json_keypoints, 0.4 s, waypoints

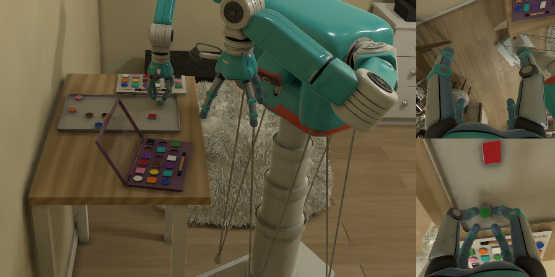R 241 -418 41, 0 0 -100, 12 -99 0, 33, tips 0 -23 123, 24 0 124, 0 23 123, -23 0 123. L 432 242 359, 0 0 -100, 0 -100 0, 126, tips 0 73 123, 73 0 123, 0 -73 123, -73 0 123. Base. Camera 1069 1075 911, -49 -70 -52, -84 54 6
{"right": {"points": [240.9, -417.8, 161.1, 237.8, -391.2, 41.2, 244.4, -443.9, 41.1], "thumb": [0.0, -23.2, 123.4], "index": [23.5, 0.0, 123.5], "middle": [0.0, 23.3, 123.4], "ring": [-23.2, 0.0, 123.3]}, "left": {"points": [431.8, 242.5, 479.0, 431.5, 169.4, 359.0, 431.5, 315.5, 359.0], "thumb": [0.0, 72.7, 123.1], "index": [72.8, 0.0, 123.1], "middle": [0.0, -72.8, 123.1], "ring": [-72.8, 0.0, 123.1]}, "base": [0.0, 0.0, 0.000]}

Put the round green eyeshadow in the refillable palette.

{"right": {"points": [242.3, -414.2, 136.4, 239.1, -387.5, 16.5, 245.7, -440.4, 16.4], "thumb": [0.0, -23.1, 123.4], "index": [23.2, 0.0, 123.5], "middle": [0.0, 23.8, 123.5], "ring": [-23.0, 0.0, 123.3]}, "left": {"points": [431.6, 242.6, 479.1, 431.5, 169.5, 359.1, 431.4, 315.6, 359.1]}, "base": [0.0, -0.1, 0.000]}
